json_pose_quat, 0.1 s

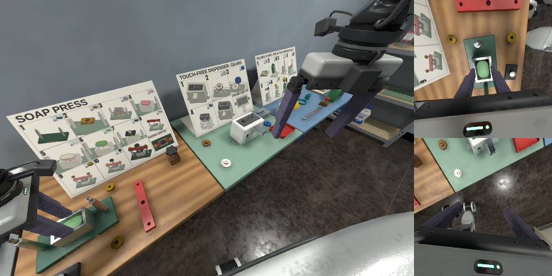R 321 -330 1047, 0 0 -100, -28 -96 0, 128. L 366 302 856, 0 0 -100, -94 -35 0, 45. Base. Camera 148 -25 1276, 68 -22 -70, -30 -95 0
{"right": {"position": [0.321, -0.330, 1.047], "rotation": [0.000, 0.990, -0.142, 0.000], "gripper": 0.128}, "left": {"position": [0.366, 0.302, 0.856], "rotation": [0.000, 0.823, -0.569, -0.001], "gripper": 0.045}, "base": [0.000, 0.000, 0.000]}

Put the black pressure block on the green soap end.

{"left": {"position": [0.359, 0.302, 0.868], "rotation": [-0.003, 0.830, -0.558, -0.006], "gripper": 0.042}}
